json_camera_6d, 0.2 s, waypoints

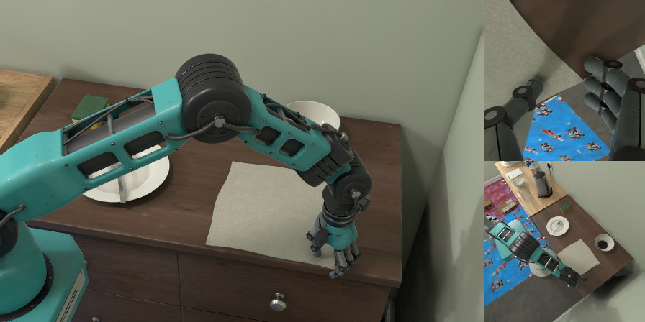R 170 193 1214, -4 74 67, 73 48 -49, 37, tips 0 -27 122, 19 25 123, 0 25 123, -19 25 123. Camera 962, 3 -75 -67
{"arm": {"position": [0.170, 0.193, 1.214], "rotation": [0.688, -0.470, 0.553, 0.725, 0.482, -0.491], "gripper": 0.037, "thumb": [0.000, -0.027, 0.122], "index": [0.019, 0.025, 0.123], "middle": [0.000, 0.025, 0.123], "ring": [-0.019, 0.025, 0.123]}}

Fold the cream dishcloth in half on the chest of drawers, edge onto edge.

{"arm": {"position": [0.167, 0.194, 1.218], "rotation": [0.688, -0.466, 0.556, 0.724, 0.482, -0.493], "gripper": 0.034, "thumb": [0.000, -0.023, 0.121], "index": [0.019, 0.024, 0.124], "middle": [0.000, 0.024, 0.124], "ring": [-0.019, 0.023, 0.123]}}
